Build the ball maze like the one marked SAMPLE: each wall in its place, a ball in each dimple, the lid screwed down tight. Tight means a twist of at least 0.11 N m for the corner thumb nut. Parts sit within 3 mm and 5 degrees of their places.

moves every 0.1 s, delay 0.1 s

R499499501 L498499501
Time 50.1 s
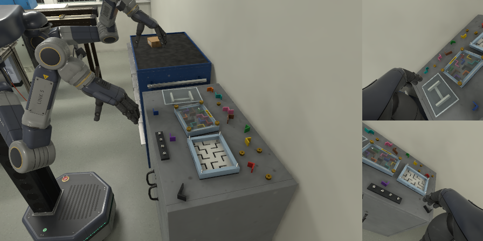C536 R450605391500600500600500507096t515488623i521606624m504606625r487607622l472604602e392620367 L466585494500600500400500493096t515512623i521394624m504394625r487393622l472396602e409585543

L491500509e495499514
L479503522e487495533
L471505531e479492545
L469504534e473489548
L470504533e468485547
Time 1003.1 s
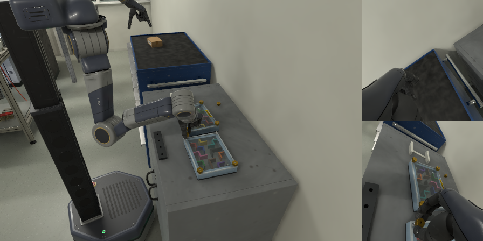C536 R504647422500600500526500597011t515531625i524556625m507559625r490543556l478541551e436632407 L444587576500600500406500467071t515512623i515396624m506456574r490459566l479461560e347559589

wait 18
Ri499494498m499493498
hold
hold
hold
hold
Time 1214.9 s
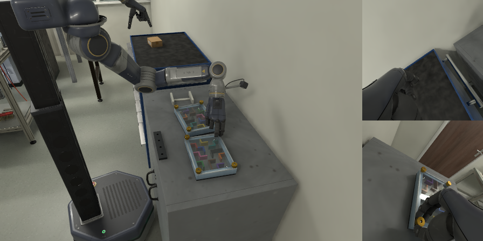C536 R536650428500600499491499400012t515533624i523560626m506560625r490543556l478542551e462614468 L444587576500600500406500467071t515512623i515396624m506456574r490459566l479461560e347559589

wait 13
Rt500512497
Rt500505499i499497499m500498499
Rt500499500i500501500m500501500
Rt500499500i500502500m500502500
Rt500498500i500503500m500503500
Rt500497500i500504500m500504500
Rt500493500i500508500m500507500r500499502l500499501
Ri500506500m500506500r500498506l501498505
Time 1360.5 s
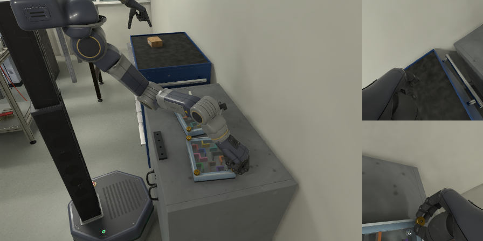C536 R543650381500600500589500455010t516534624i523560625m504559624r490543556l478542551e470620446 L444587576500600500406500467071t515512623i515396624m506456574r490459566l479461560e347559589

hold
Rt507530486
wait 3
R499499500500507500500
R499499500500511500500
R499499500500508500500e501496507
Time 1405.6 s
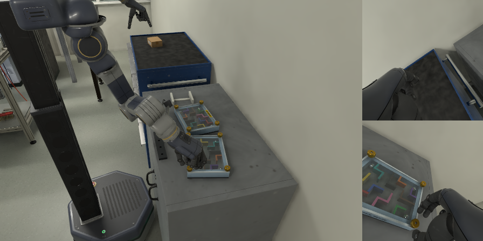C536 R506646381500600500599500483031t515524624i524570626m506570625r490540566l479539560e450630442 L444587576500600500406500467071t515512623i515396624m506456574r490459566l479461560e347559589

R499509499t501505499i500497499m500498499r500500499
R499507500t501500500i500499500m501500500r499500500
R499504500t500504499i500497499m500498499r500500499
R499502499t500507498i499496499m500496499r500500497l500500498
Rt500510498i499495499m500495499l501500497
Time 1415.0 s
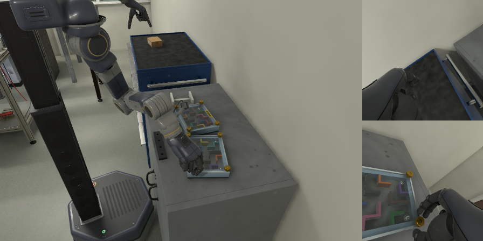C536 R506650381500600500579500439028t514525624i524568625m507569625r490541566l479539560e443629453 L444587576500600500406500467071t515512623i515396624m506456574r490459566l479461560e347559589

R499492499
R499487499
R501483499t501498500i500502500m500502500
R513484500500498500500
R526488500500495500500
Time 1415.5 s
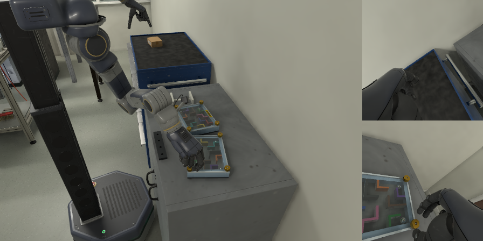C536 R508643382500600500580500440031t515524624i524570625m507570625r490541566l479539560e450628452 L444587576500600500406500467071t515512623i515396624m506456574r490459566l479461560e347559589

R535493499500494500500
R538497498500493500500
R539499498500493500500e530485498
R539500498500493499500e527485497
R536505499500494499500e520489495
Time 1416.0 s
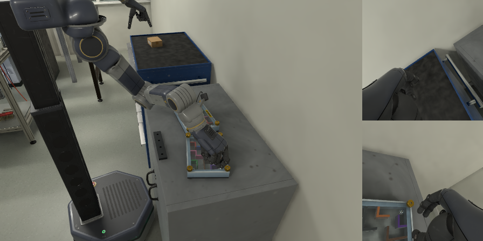C536 R527641381499600500586501449032t515523624i524570625m507571625r490541566l479539560e464622451 L445587576500600500406500467071t515512623i515396624m506456574r490459566l479461560e347559589

R529509500500495499500e513493495
R516507500500497499500
R505502500
hold
hold
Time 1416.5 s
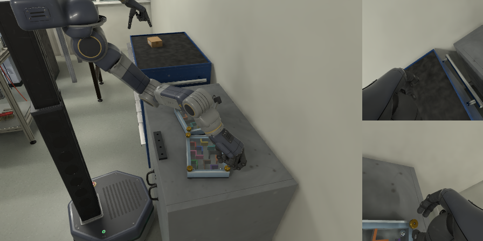C536 R538644381500600500589500455032t515523624i524570625m507571625r490541566l479539560e471618449 L445587576500600500406500467071t515512623i515396624m506456574r490459566l479461560e347559589

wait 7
R499500499
hold
hold
hold
R499503500
R499507501
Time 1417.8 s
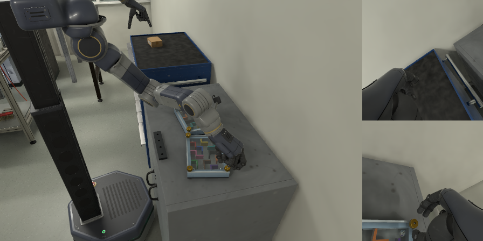C536 R538645381500600500589500455032t515523624i524570625m507571625r490541566l479539560e471618449 L444587576500600500406500467071t515512623i515396624m506456574r490459566l479461560e347559589

R500510501t500504500i500498500m500498500l500501499
R500510500t500502500m500497500l500501500
R499508500t500506499i500497499l500500499
R499507500t499500500i500499500l500500501
Rt500505499i500497499m500498499l500500499
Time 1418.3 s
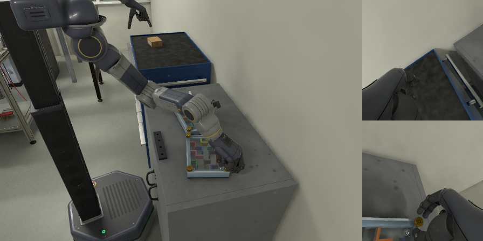C536 R538650382500600500589500455025t515528624i524567625m507568625r490541566l479539559e468620449 L444587576500600500406500467071t515512623i515396624m506456574r490459566l479461560e347559589

R499502499t500497500i500501500m500501500l500500501
Rt500498501m500501501
hold
hold
hold
hold
hold
Rl500500499
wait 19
R500499499
hold
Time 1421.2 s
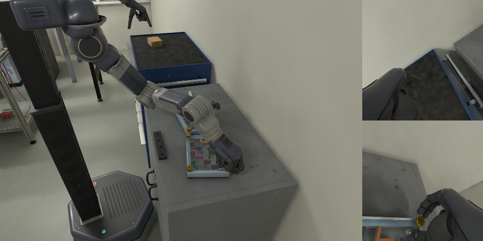C536 R538650382500600500589500455027t515526625i524568625m507568626r490541566l479539559e468620449 L444587576500600500406500467071t515512623i515396624m506456574r490459566l479461560e347559589

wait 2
Rt500502500i500501501m500498500
Rt500506500i500497501m500494500
hold
Rt500505500i500494500m500494500
Rt500505500i500493500m500494500
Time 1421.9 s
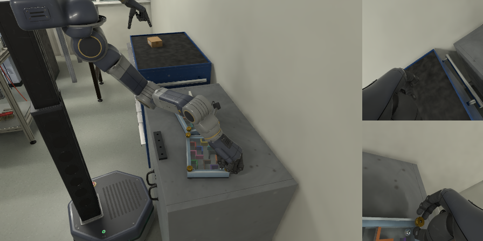C536 R538650381500600500589500455020t515530625i524566626m507564626r490541566l479539559e468620449 L444587576500600500406500467071t515512623i515396624m506456574r490459566l479461560e347559589

Rt500500499i500493500m500494500
Rt500500499i500493499m500499499
Rt501509497i499496498m499495497
Rt502522493i498492496m499490495r500500498l500500498
Rt503530489i497488495m499486494r500500497l501500497
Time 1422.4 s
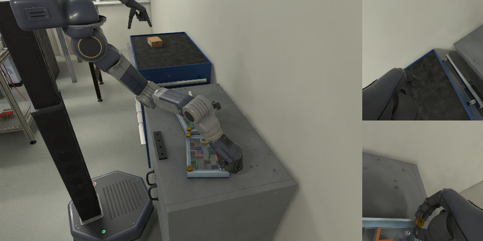C536 R538650381500600500589500455014t515531624i524559626m507560626r490541566l479539559e468620449 L445587576500600500406500467071t515512623i515396624m506456574r490459566l479461560e347559589

Rt502524492i498490497m499489496
R499499499m499488495r500500497l501501497
Ri498489496r500500497
Rl500500498
Rr500500497l500500498
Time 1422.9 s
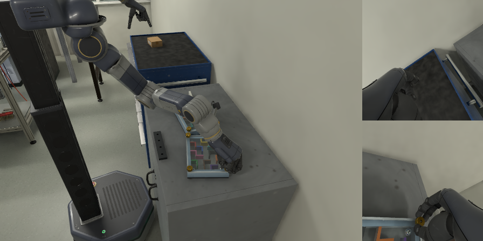C536 R538650382500600500589500455010t516534624i524559625m505559626r490541560l479540555e468620449 L444587576500600500406500467071t515512623i515396624m506456574r490459566l479461560e347559589

hold
R499499499500501500500r500501497l500501498
R499499499500505500500
R499500499500511500500
R499500499500517500500t501522491r499501499l500501499
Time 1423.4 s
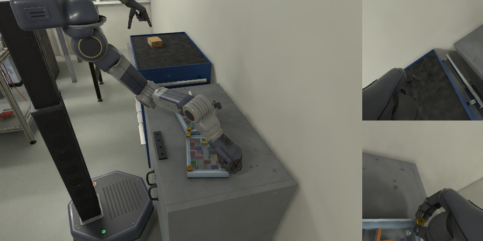C536 R538650382500600500587500450010t515534624i524559625m505559626r490541557l479541552e468620449 L444587576500600500406500467071t515512623i515396624m506456574r490459566l479461560e347559589

R499499499500520500500
R499500499500517500500
R499500499500512500500
R499499499500506500500t506524491m500487493r500501499
Rt507526490i497488496m500485493
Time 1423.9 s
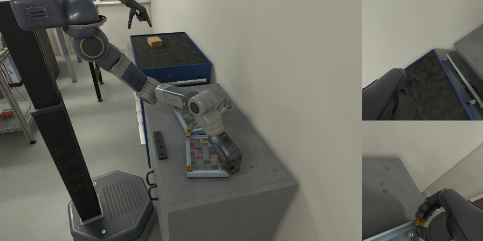C536 R538650382500600500569500427010t511534624i524558625m506560626r490542556l478542551e468618454 L444587576500600500406500467071t515512623i515396624m506456574r490459566l479461560e347559589

Rt508529488i497487495m500484492
Rt508531487i497486495m499483492
hold
Ri497486494
hold
R499500499500501500500t506521493i498491497m500489495
Rt501505499i500498499m500497499
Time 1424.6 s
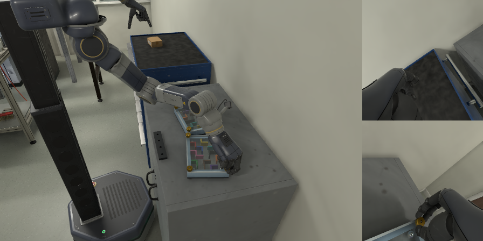C536 R538650382500600500569500427010t512534624i523558625m505560626r490543556l478542551e468618454 L444587576500600500406500467071t515512623i515396624m506456574r490459566l479461560e347559589

Rt500499500i500501500m500501500
Rt500498500i500502500m500502500
Rt501497500i500503500m500503500
Rt501495500i500505500m500505500r500500501l500500501
Rt502493500i500509500m500506500r500500503l501498503
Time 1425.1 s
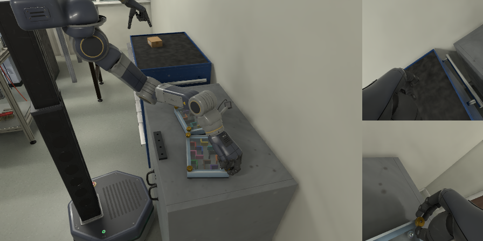C536 R538650382500600500568500427016t511531624i524561626m505563626r490543556l478542551e468618454 L444587576500600500406500467071t515512623i515396624m506456574r490459566l479461560e347559589

Rt502495500i500506500m501504499r500499503l501498505
Rt502498500r500498506l500499504
Rt502500500r500499504l500499502
Rr500500504l500500502
R499499499r500500502
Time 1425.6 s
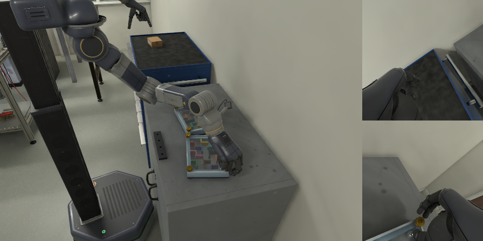C536 R538650382500600500568500427028t515525624i524569625m506568625r490541563l478539556e468618454 L444587576500600500406500467071t515512623i515396624m506456574r490459566l479461560e347559589

Rr500500502l500500502
Rr500500502
Rr500500502l500500502
Rr500499501
Rl501500501
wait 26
R499496499e503496503
R499492499
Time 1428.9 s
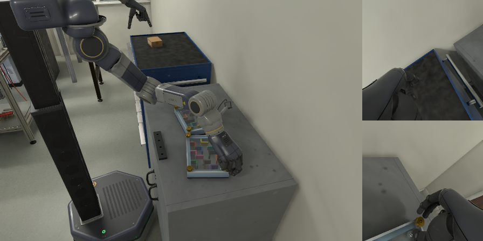C536 R538650382500600500568500427028t515525624i524569625m506568625r490540566l479539560e468618454 L444587576500600500406500467071t515512623i515396624m506456574r490459566l479461560e347559589

R499487500
R498483502t500498500i500502500m500502500
R498484515
R499488529500501501500
R500493538500502501500
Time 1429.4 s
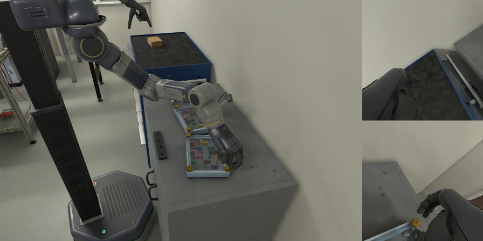C536 R538643386500600500568500427031t515524624i524570625m506570625r490540566l479539560e468616458 L444587576500600500406500467071t515512623i515396624m506456574r490459566l479461560e347558589

R500497541500502500500
R500500541500502500500
R499501541501502500500e482499518
R499501542501502500500
R499502542500502500500
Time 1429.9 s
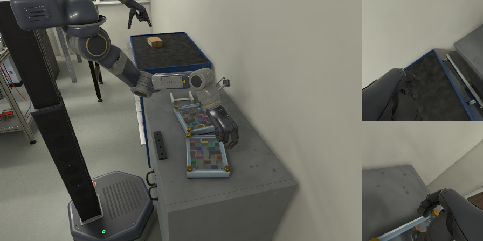C536 R538642409500600500565500424032t515523624i524571626m506570625r490540566l479539560e457617468 L444587576500600500406500467071t515512623i515396624m506456574r490459566l479461560e347558589

R498506538
R498510532500501501500
R499507518501501501500
R499502505
hold
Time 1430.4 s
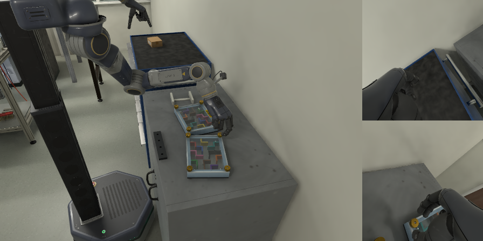C536 R537645425500600499563500422032t515523624i524571625m506570625r490540566l479539560e450618471 L444587576500600500406500467071t515512623i515396624m506456574r490459566l479461560e347558589

hold
hold
hold
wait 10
R501503498
R502506497t500502500i500499500m500499500
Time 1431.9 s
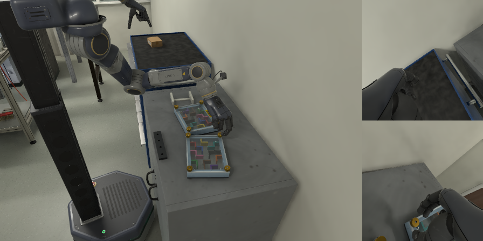C536 R537645426500600500563500422032t515523624i524571625m506570625r490540566l479539560e450618471 L444587576500600500406500467071t515512623i515396624m506456574r490459566l479461560e347559589

R501507496t500501500
R500507496
R500507497t501505499i500497499m500498499l500500499
R499506499t500501500i500499500m499500500l500499500
R499504499t500504499i500498499m500498499
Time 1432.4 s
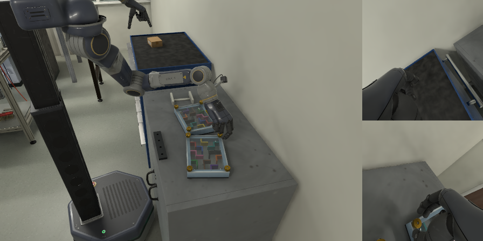C536 R538649424500600500563500422027t515527624i524568625m506568625r490540566l479539559e450619469 L444587576500600500406500467071t515512623i515396624m506456574r490459566l479461560e347559589

R500503499t500507498i499496499m500496499r500500497l500500498
Rt501510498i499495499m500495499l501500497
Rt501507499r500500497
Rt500495501i501503501m500503501r500500502l500500502
Rt500493501r500500502l500500502
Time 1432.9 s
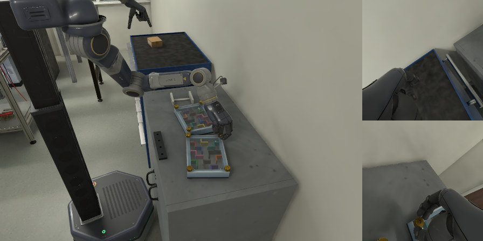C536 R538650425500600500563501423018t515531623i523564624m506564624r490540563l479539557e450619469 L444587576500600500406500467071t515512623i515396624m506456574r490459566l479461560e347559589

Rt500493501r500500502
Rt500498501r500500501l500500501
R499499499
Rt500502500
hold
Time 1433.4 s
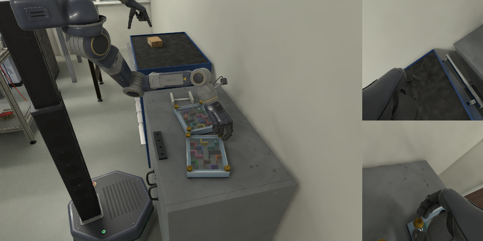C536 R538650424500600500563500422028t515525625i524567625m506568625r490540566l479539559e450619469 L444587576500600500406500467071t515512623i515396624m506456574r490459566l479461560e347559589

hold
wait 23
R499500500
R499501501
hold
R499500500
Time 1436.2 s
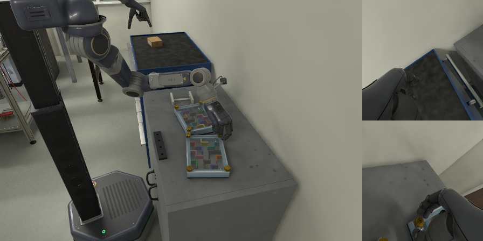C536 R538650425500600500563500422027t515526625i524567625m506568625r490540566l479539560e449619469 L444587576500600500406500467071t515512623i515396624m506456574r490459566l479461560e347559589

hold
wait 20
Rt500505500i500497501m500497501
Ri500496501m500496501
Rt500505500i500495500m500495500
Rt500505500i500493500m500494500
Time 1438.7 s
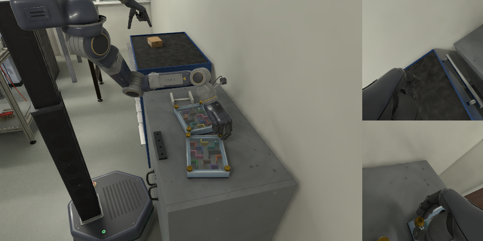C536 R538650425500600500563500422021t515529625i524565626m506566626r490540566l479539560e449619469 L444587576500600500406500467071t515512623i515396624m506456574r490459566l479461560e347559589

Rt500505500i500493500m500494500
Rt500500499i500493500m500495500
Rt500507498i499495498m500497498
Rt502519493i497491495m500492495r500501498l500501498
Rt503530488i497487494m499488493r500500497l501500497
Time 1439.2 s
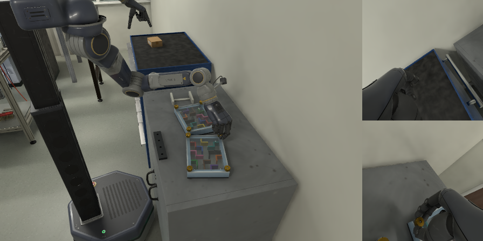C536 R538650425500600500563500422013t515531624i525559627m506560626r490540566l479539560e449619469 L444587576500600500406500467071t515512623i515396624m506456574r490459566l479461560e347559589

Rt504531486i497485494m499487493r500500497l501500497
Rt503530487r500500497l501500497
Rr500500497
Rr500500497l500500498
Rm500487494r500500497l500500498
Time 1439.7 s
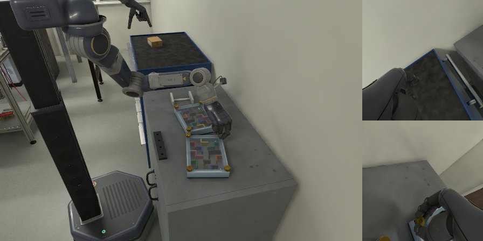C536 R538650425500600500563500423009t516534624i525558625m505560625r490540561l479539555e449619469 L444587576500600500406500467071t515512623i515396624m506456574r490459566l479461560e347559589

hold
Rr500501498l500501498
hold
hold
R499499498500505500500r499501499l500501499
R499499498500511500500
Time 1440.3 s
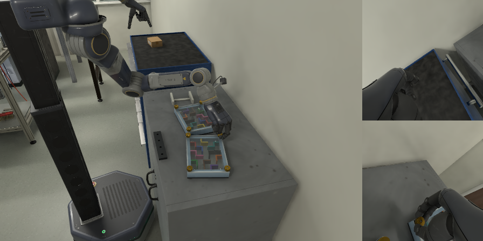C536 R538650425500600500563500422010t516534624i525558625m506560625r490541558l479540552e449619469 L444587576500600500406500467071t515512623i515396624m506456574r490459566l479461560e347559589

R499499498500516500500
R499499498500520500500r500501499l500501499e512488510
R499499498500518500500e512488508
R499499498500513500500e509492504
R499499498500507500500e505496502
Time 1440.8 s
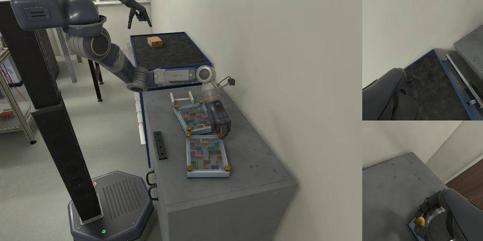C536 R538650425500600500538500408010t515534624i525558625m506560625r490542556l478542551e453615473 L444587576500600500406500467071t515512623i515396624m506456574r490459566l479461560e347559589

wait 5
Rt503521492i497490496m500490495r500501500
Rt501506498i499497499m500497499r500501500
Rt500499500i500501500m500501500r500499500
Rt500498500i500502500m500502500r500499500
Rt500498500i500503500m500503500
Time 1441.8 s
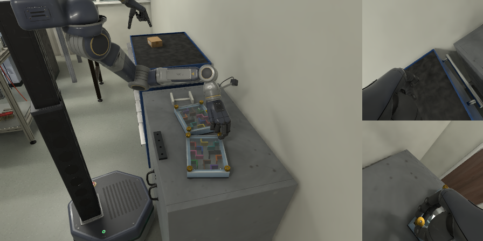C536 R538650425500600500533500405014t514532624i525560626m506561625r490542556l478542551e455614473 L444587576500600500406500467071t515512623i515396624m506456574r490459566l479461560e347559589

Rt500497500i500505500m500504500
R499500499t500494500i500508500m500506500r500498503l500499501
Ri499506500r500499506l501498505
Rt501497500r500499505l500498504
Rr500500503l501499506
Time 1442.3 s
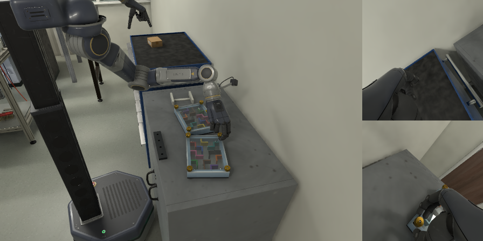C536 R538650425500600500533500405028t514525624i524568625m506568625r490540561l478540555e455614473 L444587576500600500406500467071t515512623i515396624m506456574r490459566l479461560e347559589

Rr500500502l500499504
Rr500500502l501499504
Rr500500502l500500502
Rr500500502
Rr500500502
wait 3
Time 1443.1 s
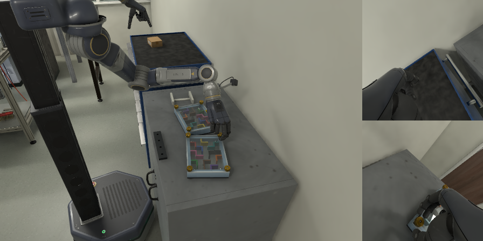C536 R538650425500600500533500406028t515525624i524568625m506568625r490540566l479539560e455614473 L444587576500600500406500467071t515512623i515396624m506456574r490459566l479461560e347559589

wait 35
Rt500505500i500495500m500495500
hold
Ri500494500m500495500
Rt500504500i500494500m500495500
Ri500494500m500495500
Rt500504500i500498500m500495500
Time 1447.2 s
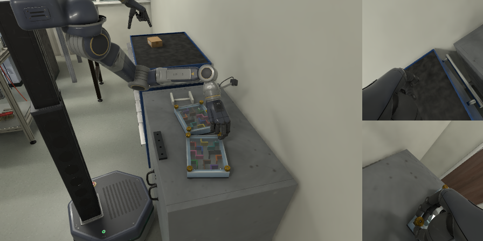C536 R538650425500600500533500405015t515531624i524561626m506561625r490540566l479539560e455614473 L444587576500600500406500467071t515512623i515396624m506456574r490459566l479461560e347559589

Rt500501500i499497499m500499500
Rt501512496i498492497m500495497r500500499l500500499
Rt502524491i498487495m499490494r500500497l501500497
Rt503530487i497483494m499486493
Ri497484494r500500497l501500497
Ri496483494r500500497l500500498
Ri497483493l500500498
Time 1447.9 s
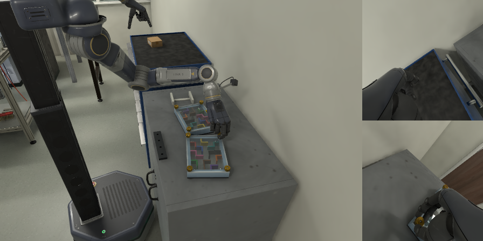C536 R538650425500600500533500406010t515534624i524559626m505559625r490540563l479539557e455614473 L444587576500600500406500467071t515512623i515396624m506456574r490459566l479461560e347559589

Rr500500497l500500498
hold
R499500498500503500500r500501497l500501498
R499500498500506500500
R499500499500509500500
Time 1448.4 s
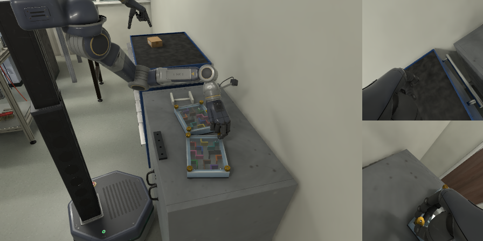C536 R538650425500600500531500405009t515534624i526557625m505559625r490540559l479540553e455614473 L444587576500600500406500467071t515512623i515396624m506456574r490459566l479461560e347559589

R499500499500512500500i495486494m500486493r499501499l500501498
R499500499500512500500
R499500499501509500500
R499500499501505500500i497485494r500501499
hold
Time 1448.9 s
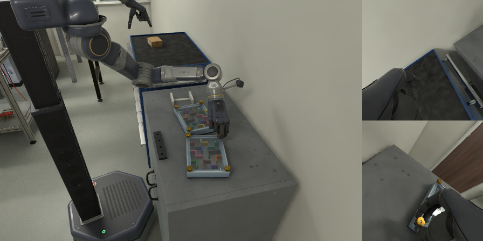C536 R538650425500600500513500401010t514534624i524559625m506559625r490542557l478541551e459611474 L445587576500600500406500467071t515512623i515396624m506456574r490459566l479461560e347559589

hold
R499500499
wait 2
Rt506528488r500501500l500501500
Rt504522492i497489496m500489495
Rt501508498i499496499m500496499l501500500
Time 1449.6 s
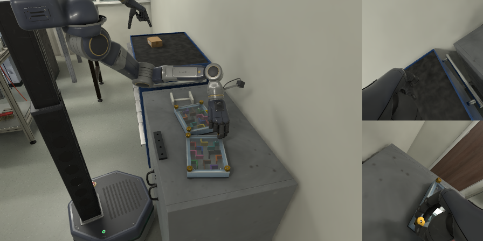C536 R538650425500600500512500401009t514534624i525557625m506559625r490543556l478542551e459611474 L444587576500600500406500467071t515512623i515396624m506456574r490459566l479461560e347559589

Rt500499500i500501500m500501500r500499500l500499500
Rt500498500i500502500m500502500
R499500499t500497500i500503500m500503500
Rt500496500i500504500m500504500
Rt500493500i500509499m500507500r500500503l501499504
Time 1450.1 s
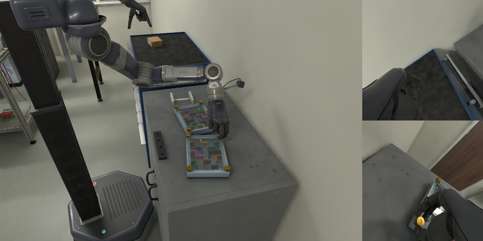C536 R538650425500600500512500401017t514530624i526562626m506563625r490542556l478541551e459611474 L444587576500600500406500467071t515512623i515396624m506456574r490459566l479461560e347559589

Rt501495500i498507500m500505500r500499504l501499503
Rr500499507l501499506
hold
Rr500499504l500500503
Ri500499500r500500502l500500502
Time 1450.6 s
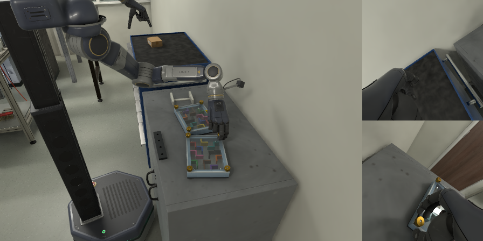C536 R538650425500600500512500401028t515525624i524569626m506568625r490541563l479540557e459611474 L444587576500600500406500467071t515512623i515396624m506456574r490459566l479461560e347559589

Rr500500502
Rl500499502
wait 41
R499500499500495500500
R500500499500489500500
R499500499500484500500
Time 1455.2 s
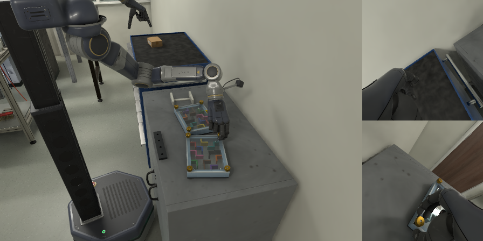C536 R538650425500600500519500402028t515525624i524568626m506568625r490540566l478539560e458612473 L444587576500600500406500467071t515512623i515396624m506456574r490459566l479461560e347559589

R499499499500480500500e486508499
R499499499500482500500
R500500499500487500500
R500500498500493500500
hold
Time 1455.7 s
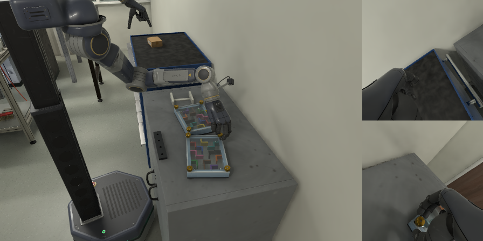C536 R538650425500600500545500411028t515525624i524568626m506568625r490540566l478539560e453615472 L444587576500600500406500467071t515512623i515396624m506456574r490459566l479461560e347558589

R499500499
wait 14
Ri500498500m500499500
Rt500504501i500494500m500495500
hold
Rt500505500i500494500m500495500
